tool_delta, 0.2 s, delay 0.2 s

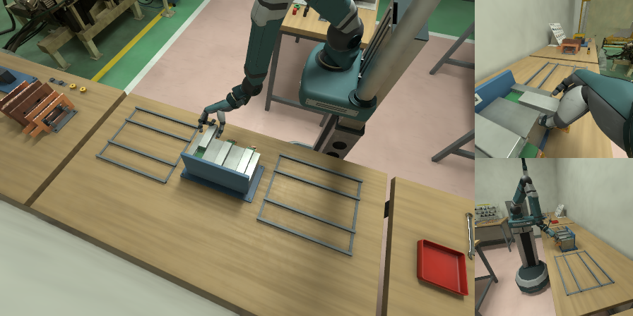R -112 719 532, -25 73 -63, -94 -3 34, 37, tips 15 11 125, 15 82 125, 6 43 74. Base. Camera 842, -1 87 50, 100 1 0

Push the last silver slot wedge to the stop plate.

R482499482497500503499t500500500i500500500m500500500 B500500500
